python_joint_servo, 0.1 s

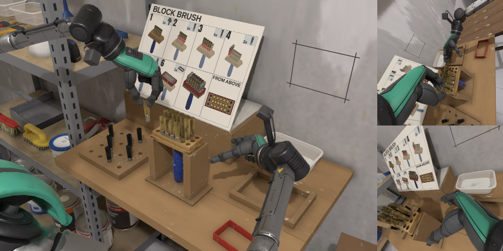R joints 57 47 -44 76 -71 55 -158, 615 -166 147, -19 86 -47, 98 13 -17, 96, tips 15 -12 123, 21 106 124, 4 106 125, -12 107 122, -28 104 102. L joints 100 35 -74 104 75 -73 21, 526 10 268, 11 7 -99, -69 72 -3, 5, tips 15 -35 124, 24 -55 126, 6 -54 125, -10 -42 56, -22 -42 51. Torso joints 231. Base. Camera -27 -575 692, 66 54 -53, 63 -78 -1
right.servo_j([1.001, 0.819, -0.763, 1.323, -1.233, 0.955, -2.751])
right.gripper.move(0.096)
right.move_thumb(0.015, -0.012, 0.123)
right.move_index(0.021, 0.106, 0.124)
right.move_middle(0.004, 0.106, 0.125)
right.move_ring(-0.012, 0.107, 0.122)
right.move_little(-0.028, 0.104, 0.102)
left.servo_j([1.747, 0.615, -1.291, 1.809, 1.308, -1.271, 0.363])
left.gripper.move(0.005)
left.move_thumb(0.015, -0.035, 0.124)
left.move_index(0.024, -0.055, 0.126)
left.move_middle(0.006, -0.054, 0.125)
left.move_ring(-0.010, -0.042, 0.056)
left.move_little(-0.022, -0.042, 0.051)
torso.move(0.231)
base.move(0.000, 0.000, 0.000)

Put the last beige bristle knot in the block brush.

right.servo_j([1.000, 0.815, -0.763, 1.316, -1.233, 0.955, -2.756])
right.move_ring(-0.013, 0.107, 0.122)
left.servo_j([1.737, 0.506, -1.290, 1.737, 1.332, -1.243, 0.251])
left.gripper.move(0.000)
left.move_thumb(0.016, -0.047, 0.120)
left.move_index(0.022, -0.048, 0.123)
left.move_middle(0.006, -0.048, 0.122)
left.move_ring(-0.011, -0.042, 0.056)
left.move_little(-0.021, -0.042, 0.051)
